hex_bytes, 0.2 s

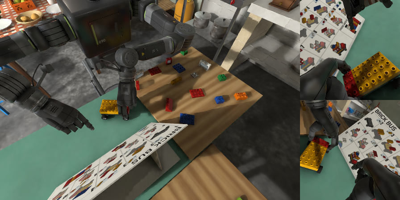R -268 481 213, 1 100 1, 94 0 -34, 70, tips 15 -11 123, 15 105 124, 6 44 74, -10 41 66, -21 39 60. L -111 547 316, -1 100 1, 5 -1 100, 58, tips 15 -8 124, 24 -81 125, 7 -81 125, -10 -43 56, -22 -42 51. Base. Camera 592, 0 84 55, 100 1 0

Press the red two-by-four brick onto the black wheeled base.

80080080080080080074C80083C7F98007B380080080080080080080080080080080080080080080080065F7F390081A80D77F80D80C77F81A800800800800800800800800800
